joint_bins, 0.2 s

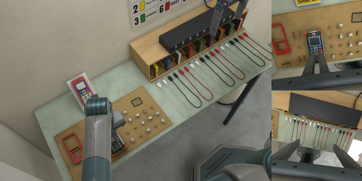R joints 115 29 -86 106 -64 98 -100, 514 -93 276, 0 0 -100, 0 -100 0, 128. L joints 100 78 -101 112 -88 88 28, 492 494 50, 0 0 -100, -9 -100 0, 13. Torso joints 654. Base. Camera 155 559 904, 46 -27 -85, -60 -80 -7

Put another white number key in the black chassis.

128 128 128 128 128 128 128 255 128 128 128 128 128 128 128 21 128 128 128 128
